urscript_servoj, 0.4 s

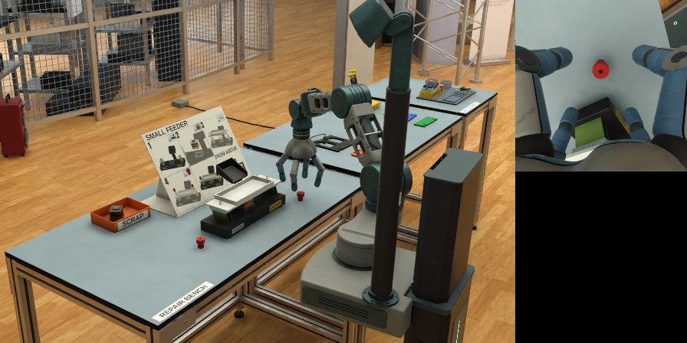R joints 88 -57 38 79 -1 64 -131, 459 -403 79, 0 1 -100, -18 98 1, 101, tips 0 -58 158, 62 0 158, 0 62 158, -61 0 158. Torso joints 592. Base. Camera -512 1510 995, 47 -79 -38, -86 -51 0
servoj([1.5436, -0.9971, 0.6638, 1.3736, -0.0143, 1.1127, -2.2882])
rq_move(94)
set_thumb([0.000, -0.058, 0.158])
set_index([0.062, 0.000, 0.158])
set_middle([0.000, 0.062, 0.158])
set_ring([-0.061, 0.000, 0.158])
set_torso([0.592])
set_base([0.000, 0.000, 0.0000])

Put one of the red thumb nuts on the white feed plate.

servoj([1.5523, -1.0025, 0.6801, 1.3826, -0.0052, 1.0801, -2.3496])
rq_move(149)
set_thumb([0.000, -0.039, 0.158])
set_index([0.044, 0.000, 0.158])
set_middle([0.000, 0.043, 0.158])
set_ring([-0.042, 0.000, 0.158])
set_base([0.000, 0.000, -0.0004])
